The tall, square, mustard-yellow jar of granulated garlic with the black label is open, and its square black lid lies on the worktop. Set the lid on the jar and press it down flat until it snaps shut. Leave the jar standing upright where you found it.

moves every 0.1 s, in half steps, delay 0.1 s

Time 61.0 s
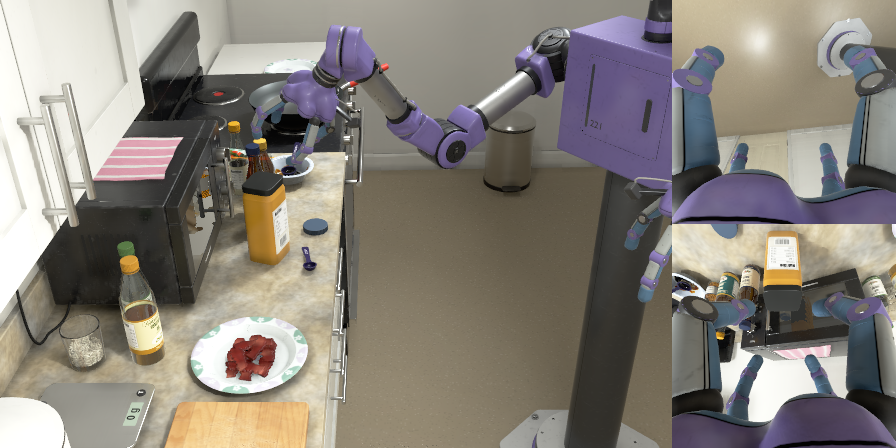C530 R464675651446582521420458456111t500435679i565500679m500565679r435500679 L641685523500600500444500583195t500610679i610500679m500390679r390500679

hold
R501500498
hold
hold
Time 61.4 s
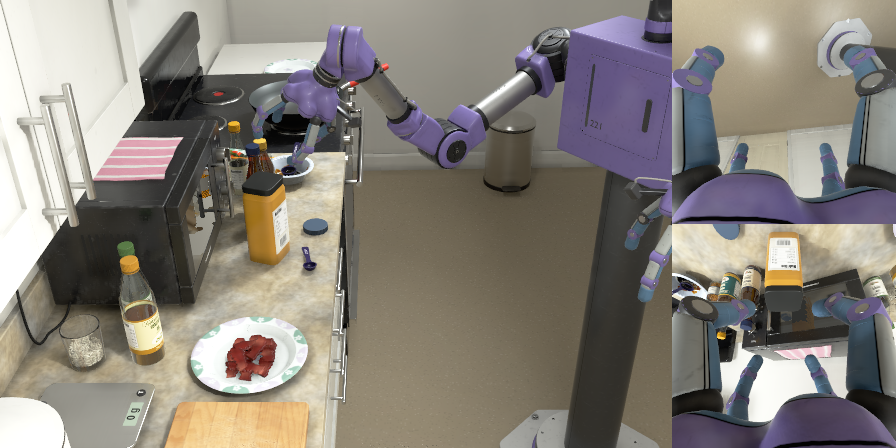C530 R464675651447582521420459457111t500435679i565500679m500565679r435500679 L641685523500600500444500583195t500610679i610500679m500390679r390500679

hold
hold
hold
hold
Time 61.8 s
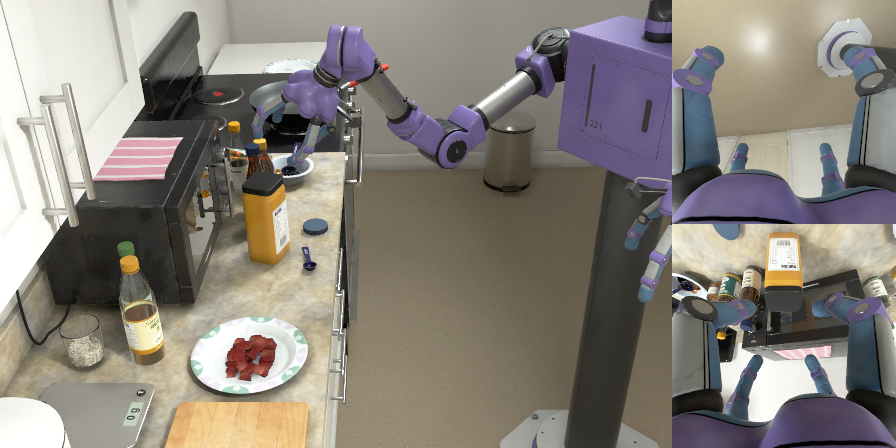C530 R464675651447582521420459457111t500435679i565500679m500565679r435500679 L641685523500600500444500583195t500610679i610500679m500390679r390500679

hold
hold
hold
hold
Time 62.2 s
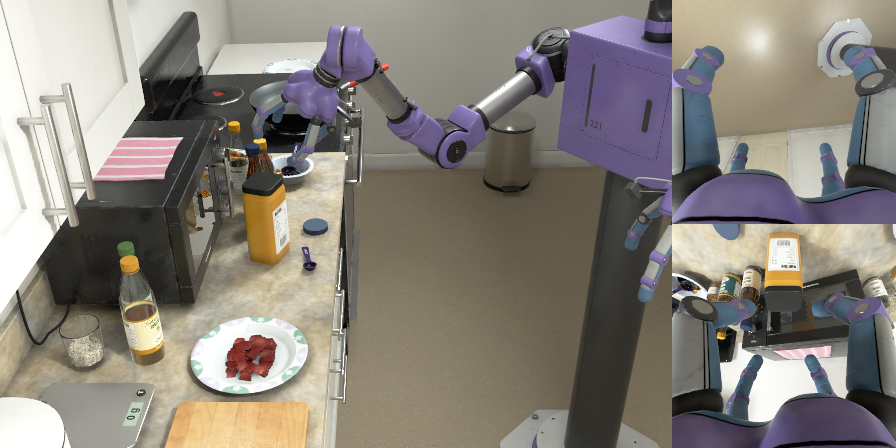C530 R464675651447582521420459457111t500435679i565500679m500565679r435500679 L641685523500600500444500583195t500610679i610500679m500390679r390500679

done
